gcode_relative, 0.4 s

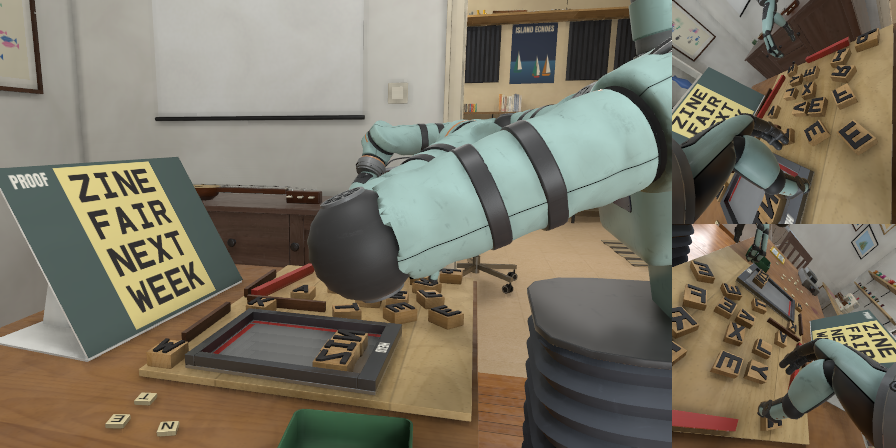R 517 -320 122, 0 0 -100, 36 93 0, 52, tips 13 7 105, 18 71 105, 3 71 105. L 358 -16 115, 0 1 -100, -84 55 1, 52, tips 12 -7 105, 18 -71 106, 4 -72 105. Base. Camera 261 720 313, 28 -94 -17, -96 -29 0

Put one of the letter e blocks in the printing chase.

T2 G91 G1 X-33.6 Y-57.5 Z-24.1 A0.0 B-0.3 C-5.4 S52.2
